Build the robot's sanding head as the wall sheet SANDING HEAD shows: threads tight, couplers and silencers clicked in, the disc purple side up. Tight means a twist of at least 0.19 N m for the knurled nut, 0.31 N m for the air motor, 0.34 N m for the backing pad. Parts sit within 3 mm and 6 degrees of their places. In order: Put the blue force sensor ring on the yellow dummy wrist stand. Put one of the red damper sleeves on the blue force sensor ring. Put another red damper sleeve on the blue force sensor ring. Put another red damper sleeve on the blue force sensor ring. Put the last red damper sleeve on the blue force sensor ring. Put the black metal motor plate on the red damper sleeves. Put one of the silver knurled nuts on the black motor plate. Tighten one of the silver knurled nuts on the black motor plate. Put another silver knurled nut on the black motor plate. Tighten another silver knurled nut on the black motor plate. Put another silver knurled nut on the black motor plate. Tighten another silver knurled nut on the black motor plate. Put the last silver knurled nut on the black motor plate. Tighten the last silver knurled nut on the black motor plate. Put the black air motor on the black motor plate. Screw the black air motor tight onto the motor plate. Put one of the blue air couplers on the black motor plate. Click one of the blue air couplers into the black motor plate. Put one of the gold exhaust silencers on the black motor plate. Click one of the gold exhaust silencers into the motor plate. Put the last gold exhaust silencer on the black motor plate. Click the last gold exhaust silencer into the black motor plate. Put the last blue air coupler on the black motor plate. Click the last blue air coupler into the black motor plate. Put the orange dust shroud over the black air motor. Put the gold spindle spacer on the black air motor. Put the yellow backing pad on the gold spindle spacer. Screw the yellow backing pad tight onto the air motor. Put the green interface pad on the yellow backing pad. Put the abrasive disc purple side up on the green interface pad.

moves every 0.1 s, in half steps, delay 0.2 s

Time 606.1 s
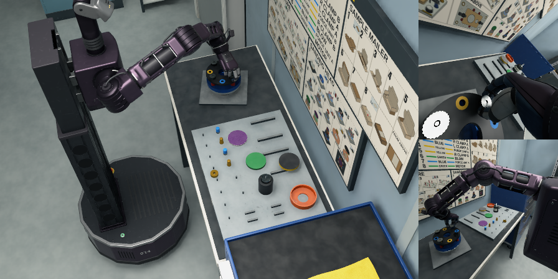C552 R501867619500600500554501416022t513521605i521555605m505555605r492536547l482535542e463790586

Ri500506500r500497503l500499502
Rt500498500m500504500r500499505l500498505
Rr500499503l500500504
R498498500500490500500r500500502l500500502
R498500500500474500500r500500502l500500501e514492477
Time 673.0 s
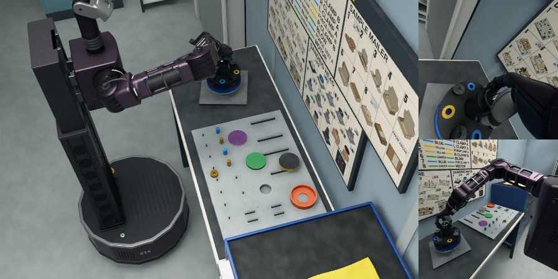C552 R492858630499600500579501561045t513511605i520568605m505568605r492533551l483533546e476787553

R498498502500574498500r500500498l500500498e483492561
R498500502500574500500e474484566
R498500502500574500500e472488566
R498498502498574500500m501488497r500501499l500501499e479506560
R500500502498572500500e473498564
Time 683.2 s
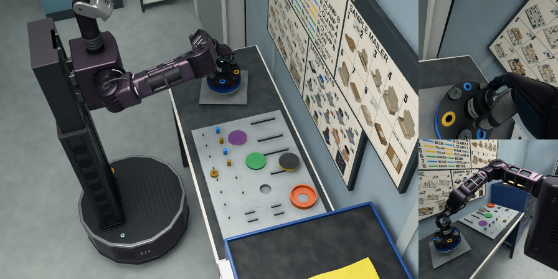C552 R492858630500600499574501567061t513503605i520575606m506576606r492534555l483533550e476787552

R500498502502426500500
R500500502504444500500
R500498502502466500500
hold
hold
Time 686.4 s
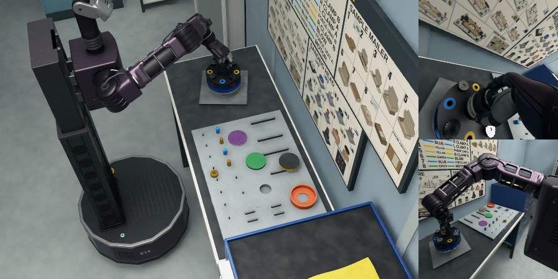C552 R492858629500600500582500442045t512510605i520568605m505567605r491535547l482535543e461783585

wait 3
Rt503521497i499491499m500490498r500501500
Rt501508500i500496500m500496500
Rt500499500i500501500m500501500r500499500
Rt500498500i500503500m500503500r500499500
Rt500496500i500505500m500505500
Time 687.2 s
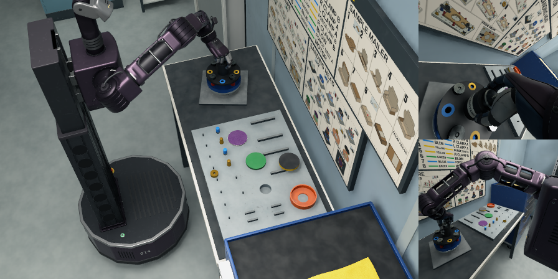C552 R492858629500600500574500433047t512508605i520568606m505568606r492536547l482535543e459782588

Rt501493500i500508500m500508500r500499502l500500501
Rt501495500i500505500m500506500r500499505l500498504
Rt500498500i500502500m500503500r500499504l500499503
R498498502500498500500l501499505
R498498502500482500500t500501500r500500502e511496487
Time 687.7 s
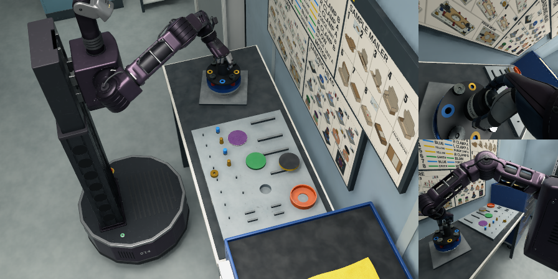C552 R492859629500600500574500433062t513502605i520576606m505576606r492534550l481534545e459782588

R498500500500462500500l501499503e525496468
R498502498500438500500r500500502e541502441
R498502500500416500500r500500502l500500501e555514418
R498498500502404500500e558522406
R498498500502402500500r500500502e546514409
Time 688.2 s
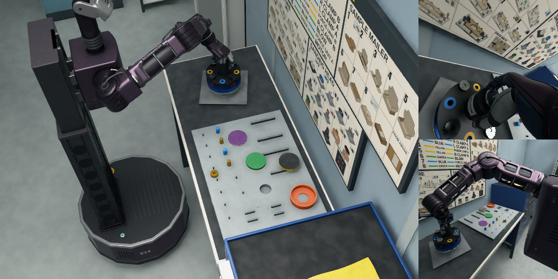C552 R492859629500600500592500460061t513503605i520576606m505576606r492534554l482532549e463782582

R498498500502402500500r500500501
R498500500500402500500e529514414
R498500500500404500500e525522418
R498500500500404500500
R498500498500406502500
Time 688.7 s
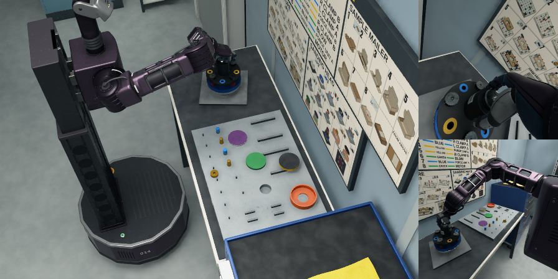C552 R492859630500600499586500551061t513503605i520576606m505576606r492534555l482533550e475787556

R498500498500410502500
R500498500502422500500
R500498502504440500500
R500498502502462500500
hold
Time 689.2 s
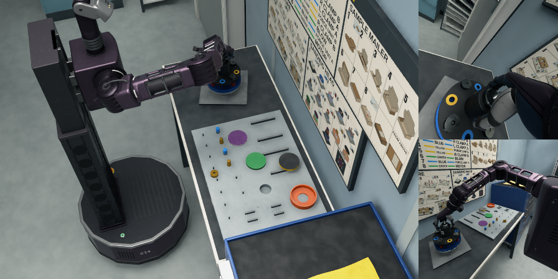C552 R492858630500600500531500595061t513503605i520576606m505576606r492534555l482533550e477789546

R498500502500496500500
R498500502
hold
Rt500504500i500496500m500495500
hold
Rm500495500
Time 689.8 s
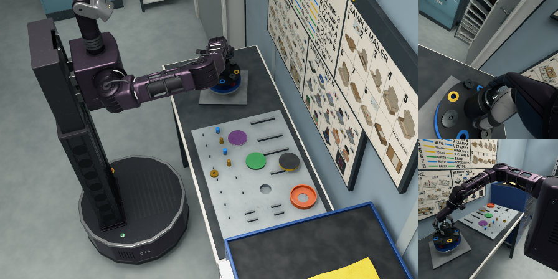C552 R492858630500600500524500597061t513503605i520576606m505576606r492534555l482533550e477790545

Rt500503500i500496500m500495500
Rt500503500i500496500m500495500
Rt500504500i500496500m500500499
Rt500504500i500501500
Rt500504500i500498500m500496499
Rt501513499i500493500m500491499r500500498l500500498
Rt501521496i499488498m500486497
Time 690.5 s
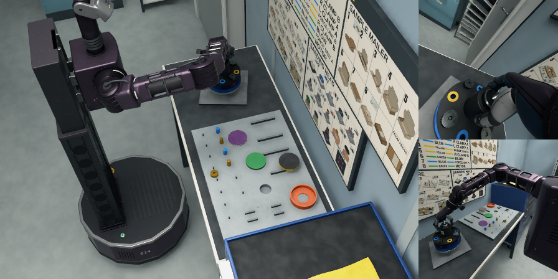C552 R492858630500600500524500597049t513509605i520570606m505570605r492534555l482533550e477790545

R498500502500504500500t501523496i499488498r500500497l501500498
R498500500500516500500t501524495i499487498m500486497l501501498
R496500500498534500500r500500498
R496500500498552500500t502524495r500500498l500500498
R498500500500566500500r500500498l500500498
R498500500500572500500
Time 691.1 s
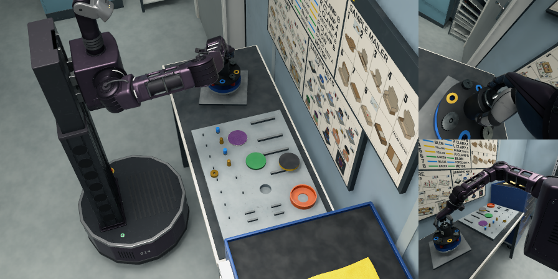C552 R492859630500600499539501592045t512511605i521568605m505568605r492534552l483534547e476786548

R498500502500574500500t503524495r500500498l500500498e502516528
R498500502500574500500e499518534
R500500502500574500500
R498500502500574500500t503524495r500501499l500501499
R498500502500574500500e483492561
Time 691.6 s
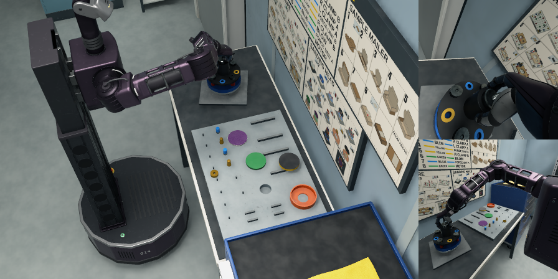C552 R492859629499600500582500557045t512510605i521568605m505567605r492533549l482533544e476788554

R498500502500574500500e474478570
R500500502498574500500
R500500502500572500500t504525495r500501499l500501499
R500500502500572500500e469496564
R498500502500574500500e454478574
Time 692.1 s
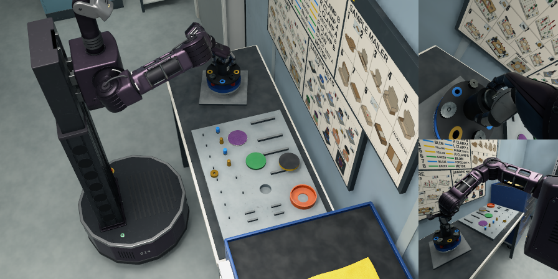C552 R492859629500600500599500489045t512509604i521567605m505567605r492534548l482535543e470786571

R498500502498570500500e448476574
R500500502500556500500e455486559
R500500502500540500500e466494541
R500500502502520500500e482498523
hold
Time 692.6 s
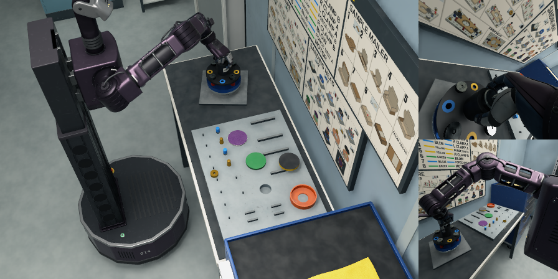C552 R492859629500600500578500438045t512509604i521567605m505566605r492535547l482535542e460783586

hold
R500500502500500500500
Rt504524496i498490499m500489498r499501500
Rt502511499i499496499m500495499
Rt500499500i500501500m500501500r500499500
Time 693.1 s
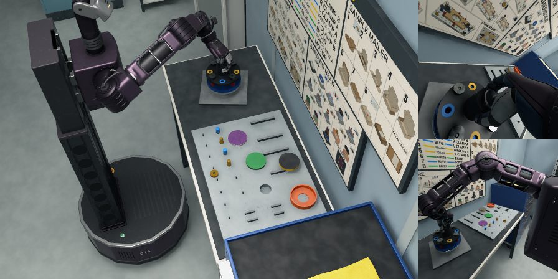C552 R492859629500600500575500433045t512509604i520567605m505567605r492536547l482535542e459782588

Rt500497500i500502500m500502500r501499500
Rt500496500i500504500m500504500
Rt501493500i500508500m500508500r500500502l500499501
Rt501495500i500506500r500499505l500498504
Rt501498500
Rt500501500m501501500l501499505
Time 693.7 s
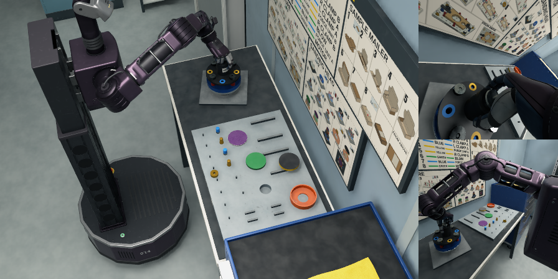C552 R492859630500600500575500433059t512503605i520574605m505574605r492535548l482535543e459783588

R498498500500486500500r499500504l501499504e509498489
R498500500500468500500e520498472
R498500498500442502500r500500502e538500447
R498500498500420502500r500500501l500500501e552510424
R498500500500406500500e558522408
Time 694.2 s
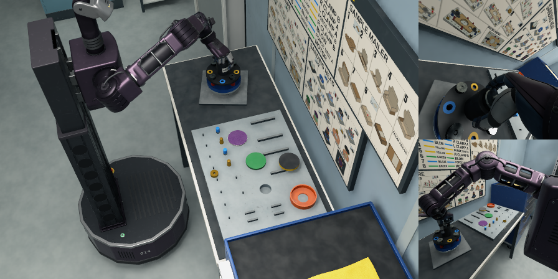C552 R492859630500600500587500451061t513503604i520575605m506576605r492534555l482533549e463782582

R500500502502402498500e548518410
R500498500502404500500
R496498500500404500500e529510416
R496498500500402500500e527520416
R498500500502402500500
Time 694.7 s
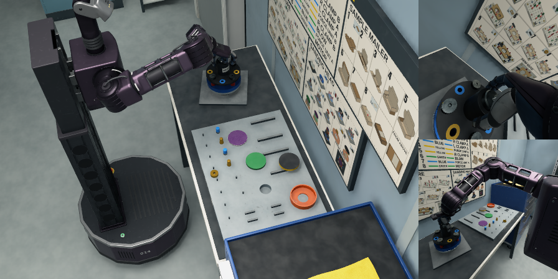C552 R492859630499600500597501524061t513503604i520575605m506576605r492534555l482533550e472785565

R498500498502404502500
R498502498500408502500
R500498502500420500500
R500498504502436500500
R500498502502458500500
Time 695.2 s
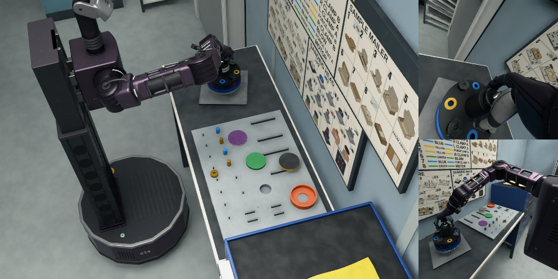C552 R492859629500600499542501591061t513503604i520575605m506576605r492534555l482533550e476787547

R500498500502480500500
hold
hold
R498500502
Rt500505500i500495500m500495500
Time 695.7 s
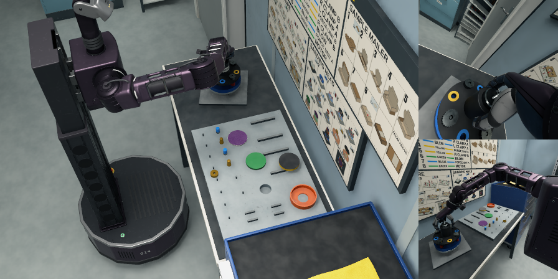C552 R492859630499600500524500597061t513503604i520575605m506576605r492534555l482533550e477790545

hold
Rt500505500i500495500m500495500
Rt500505500i500495500m500495500
Ri500498500m500495500
Rt500504500i499500500m499500500
Rt500508500i499496500m500496499r500500499l500500499
Rt501517498i499491499m500492498r500500498l500500498
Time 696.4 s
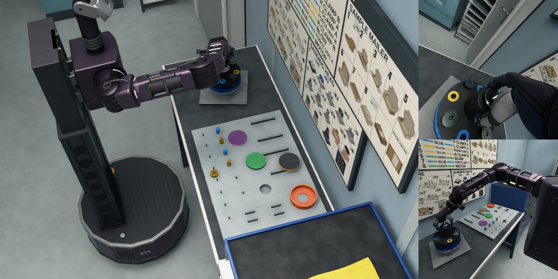C552 R492859630499600500524500597047t512510605i520570605m505569605r492534555l482533550e477790546

R498498502500502500500t502524495i499486498m500487497r500500497l501500498
R498498502500514500500l501500498
R498498502500530500500t502524495i499486498m499487497r500500498l501500498
R496498500498548500500r500500498l500500498
R496498502498564500500r500500498l500500498
R498498502500572500500
R498498502500574498500m500487497r500500498l500501498e500516524
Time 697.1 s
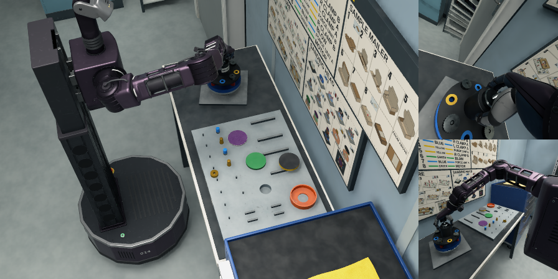C552 R492859630499600499547501588045t512511604i520569605m505568605r492534551l483533546e476785549

R498498502500574498500e500520530
R500498502500574500500
R500498502500574500500t503525495r500501498l500501499
R498498502500574500500e483490559
R498498502500572500500e474480568
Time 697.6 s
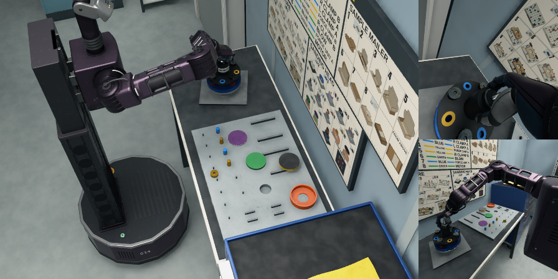C552 R492859629499600500591501542045t512510605i520568605m505567605r492534549l482534544e475788558

R500498502500572500500e477492564
R500498502498574500500e479506560
R500498500500576500500i499488499m500489498r500501499l500501499e468494566
R500500500500574500500e454478572
R500498500500572500500e448474576
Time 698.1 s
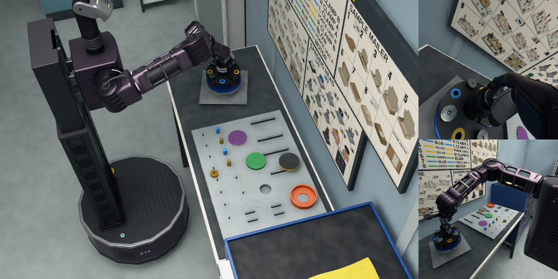C552 R492859629499600500598501480045t511510605i520567605m505567605r492534548l482534543e469786574

R500498502498560500500e455484562
R500498500500544500500e464492545
R500498500500524500500e478496524
hold
Rt505526494m499488497r499501500
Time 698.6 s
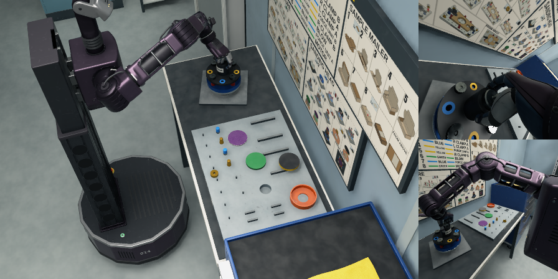C552 R492859629500600500576500435045t511510605i520567605m505567605r492535547l482535542e459783587

hold
hold
Rt502513499i499494500m500494499
Rt499500500i501500500m501500500r501500500
Rt499498500i500502500m500502500
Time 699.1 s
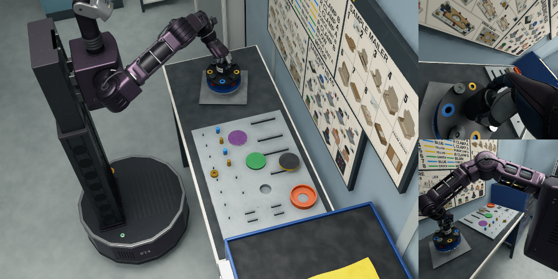C552 R492859629500600500575500434045t512510604i520568606m505567605r491536547l482535542e459783588

Rt500497500i500504500m500504500
Rt501493500i500508500m500509500r500499501l500500501
Ri500506500m500507500r499500503l501498503
Rt501497500m500503500r499499503l500499503
Rt501500500r500499505l500498505
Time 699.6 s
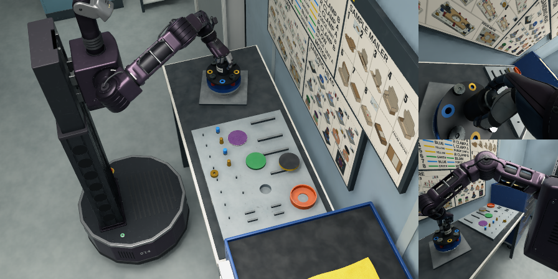C552 R492859629500600500575500434061t512502605i520575606m505576606r492535548l482535544e459783588

R498500500500490500500t501501500r500500503l500499503
R498500500500472500500r500501503l500500502e518496475
R498500500500448500500t500501500r500500502l500500501e536500451
R498500500500424502500l500500501e552510426
R498502500500408502500r500499502l501499502e558522410
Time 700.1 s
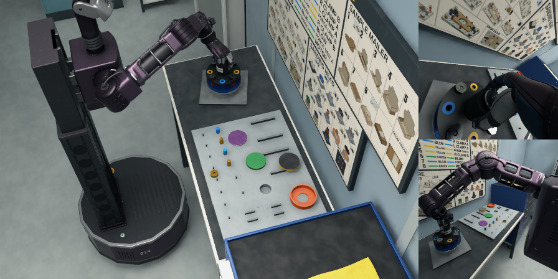C552 R492859629500600500586500449061t513502605i520576606m505576606r492535553l482533548e462782583

R498500500502404500500e550518408
R498498500502404498500e535506415
R496498502502402500500e529508416
R498498502500402500500e527518416
R498500500500402500500
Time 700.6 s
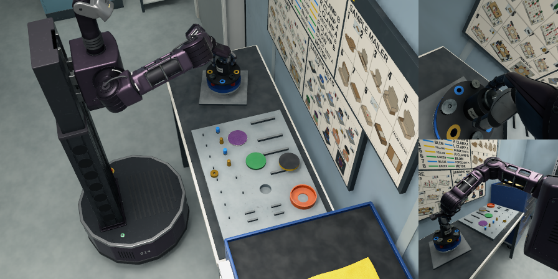C552 R492859630500600500596500529061t513503605i520576606m505576606r492534555l482532550e473785561

R498500498502404500500
R498502498500408502500
R498500500500416502500
R500498504502432500500
R500498502502452500500
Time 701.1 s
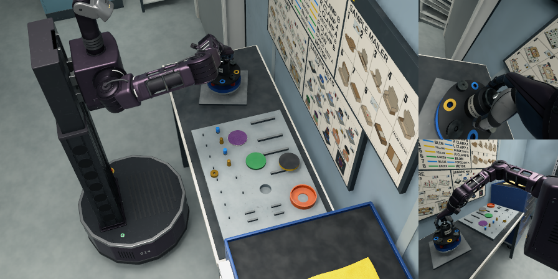C552 R492859629500600499544501590061t513503605i520576606m505576606r492534555l482532550e476787548

R500498502502476500500
hold
R498500502500498500500
hold
hold
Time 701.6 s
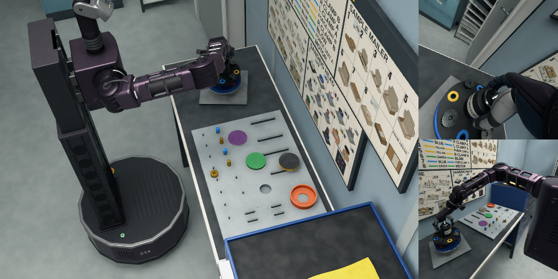C552 R492859630500600500524500597061t513503605i520576606m505576606r492534555l482532550e477790546

Rt500503500i500498500m500497500
Rt500505500i500496500m500495500
Rm500495500
Rt500505500i500496500m500495500
Rt500504500i500496500m500495500
Rt500504500i500496500m500494500
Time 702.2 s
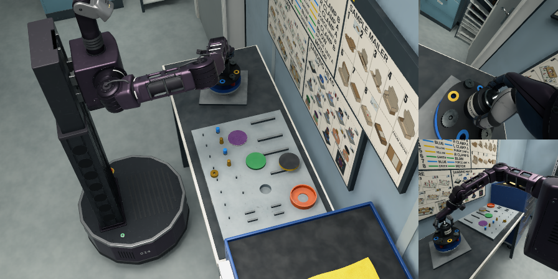C552 R492859630500600500523500597052t513507605i520572606m505571606r492534555l482532550e477790546

R498498500500502500500t500499500i500496500m500500499
R498498500500512500500t500506500i499498500m500497499
R498498500500526500500t501516498i499494499m500492498r500500498l500500498
R496500500498546500500t502525495i499489498m500487497
R496500502498562500500i499488498r500500498l501500498
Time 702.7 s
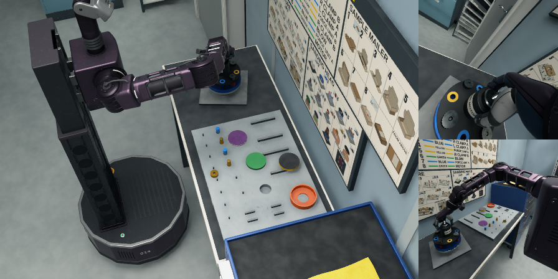C552 R492859630500600500532500595046t512510605i520569606m505569605r492534555l482532550e477788547

R498498502500570500500t502524495i498486498m500485496r500500498l501500498
R498498502502574500500r500500498e500514522
R498498502500574500500t503524495m500486497r500500498l500500498e502522528
R498498502500574500500t503525495r500500498l500500498e497514542
R498500502500574500500e492504551
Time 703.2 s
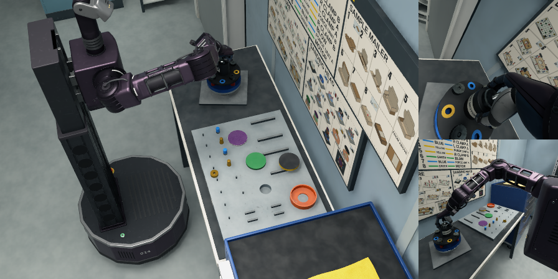C552 R492859629499600500579501561045t512511604i520568605m505567605r492534552l483532547e476788553

R498500502500574498500i498488499r500500498l500501498e483492561
R498500502500572500500e476486566
R500498502498574500500r500501498e472484568
R500498502498574500500e479502560
R500500502500574500500e473500562
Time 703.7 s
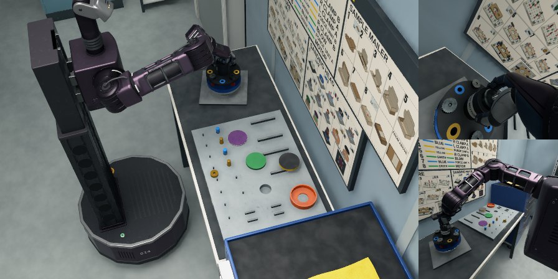C552 R492859629499600500600501501045t512510605i520568605m505567605r492534549l482533544e472786567

R500500500500572500500e460484569
R500500500500572500500t505526494r500501499l500501499e450476574
R500500500500562500500e453482564
R500500500500548500500e462492549
R502498500500528500500e477496530
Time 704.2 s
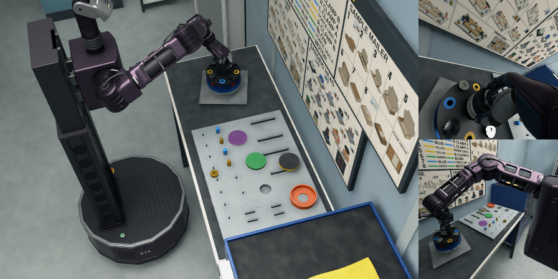C552 R492859629500600500582500443045t512510604i520567606m505567605r492536548l482534543e462783584

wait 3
Rt503523497i499490499m500490498l500501500
Rt501510499i500496499m500496499
Rt500499500i500501500m500501500l500499500
Rt500498500i500503500m500503500l500499500
R500500502t500496500i500505500m500505500
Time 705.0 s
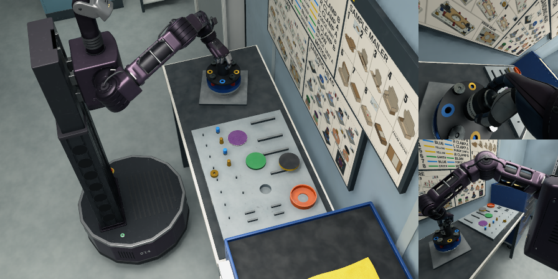C552 R492859629500600500575500433046t512508604i520567605m505567605r492536548l482535543e459783587

Rt501493500i500508500m500509500r500500501l500499503
Rt501495500i500506500m500506500r500497503
Rt501498500i500503500r500498505l501499505
Rt500501500r500499503
R498500500500486500500r500500502l500500503e509498487
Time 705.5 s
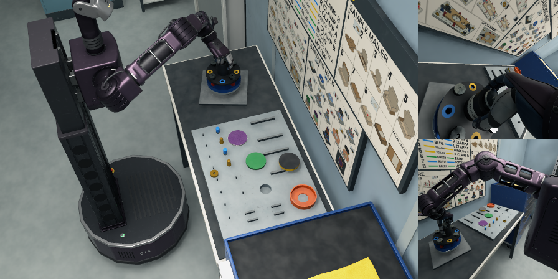C552 R492859629500600500575500434062t512501604i520576606m505575605r492534550l482533546e459783588

R498500500500466500500r500500502e521498470
R498500498500438500500t500501500e539500443
R498498500500418502500m501500500r500500502l500500501e553512422
R498498500500406500500r500500502e556522408
R498498500502404500500e546516409
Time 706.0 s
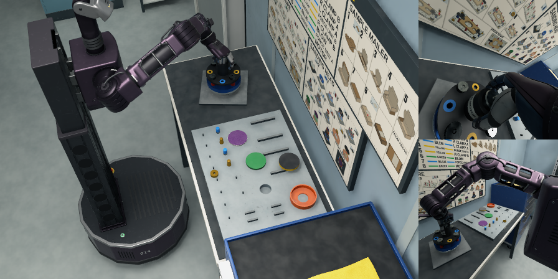C552 R492859629500600500591500459061t512502604i520576605m505575605r492534554l482533549e466783577

R498498500502402500500
R498498500500402500500e529512416
R498500500500402500500e527520418
R498500500502404500500
R498502500502406502500
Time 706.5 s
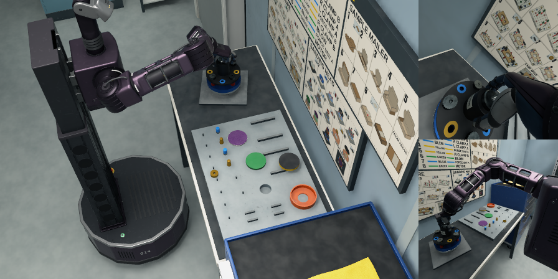C552 R492859630500600499594501534060t512503604i520576605m506575605r492534555l482533550e474786560

R498502500500410502500
R500498500500420500500
R500496502502436500500
R500498502502460500500
R500500502502482500500
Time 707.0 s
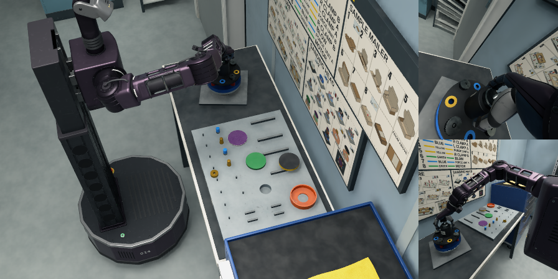C552 R492859629500600499536501593060t512503604i520576605m506575605r492534555l482533550e477789547

hold
hold
Rt500502500m500499500
Rt500505500i500496500m500495500
Rt500505500
Rt500505500i500496500m500495500
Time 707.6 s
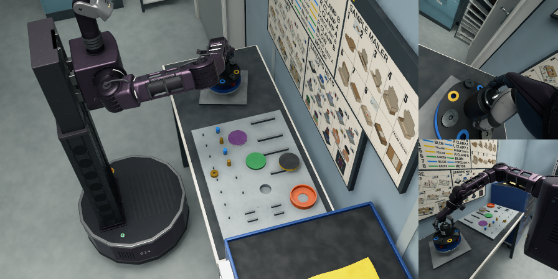C552 R492859630499600500524500597060t513503604i520576605m506575605r492534555l482533550e477790546

Rt500505500i500495500m500495500
Rt500505500m500495500
Rt500499500i500495500m499500500
R498498500500508500500t500506500i499498500m500497499
R498498500500522500500t501516498i499494499m500492498r500500498l501500498
R496498500498542500500t502525495i499489498m500488497
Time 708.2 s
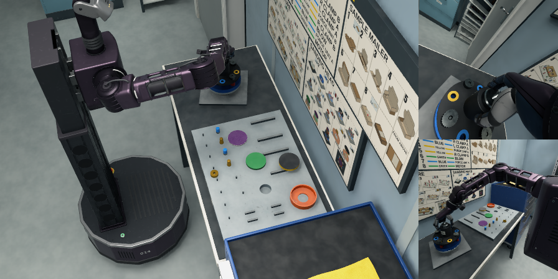C552 R492859630499600500524500597048t513509604i520570606m505569606r492534555l482533550e477790546

R496498502498558500500t503524495m499488497r500500497
R498498504500570500500t503525495i498486499m499486497l501500498
R498496504500574498500r500500498e498510524
R498496502500574498500r500500498l500500498e500520528
R498498502500574500500i499488498r500500498l500500498
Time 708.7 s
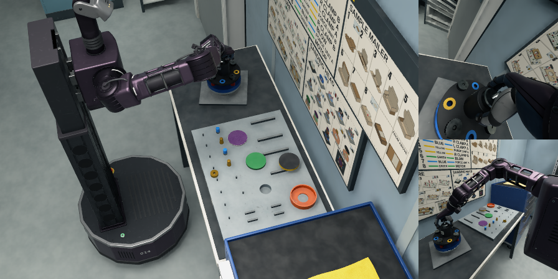C552 R492859629499600499559501581045t512511604i520569605m505568605r492533553l483533548e476785550

R500498502500574500500
R500498502500576500500m501489497r500500498l500500498e485494561
R498498504500574500500e478488566
R500498504500574500500e472480572
R500498502498574500500t505526495r499501499l500501499e477500564
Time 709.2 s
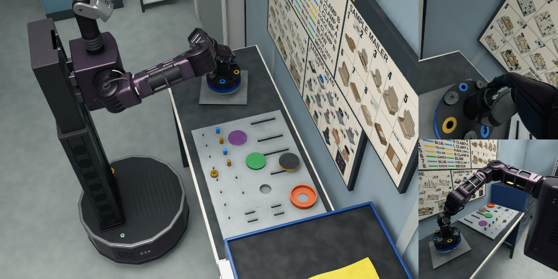C552 R492859629499600500597501523045t511510605i520568605m505567605r492533549l482533544e473787563

R500498502498574500500e475504562
R500498502500574500500e462490569
R500498502500576500500e450476576
R500498502498566500500t506527495r500501499l500501500e450480570
R502498502498552500500e459490555
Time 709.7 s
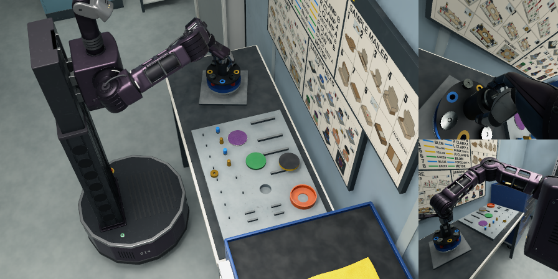C552 R492859629500600501592501460045t510510605i520567605m505567605r491534548l482534543e465784580

R502496502500532500500e473496534
Rt507527494r500501499e487498515
R502498502500504500500
hold
hold
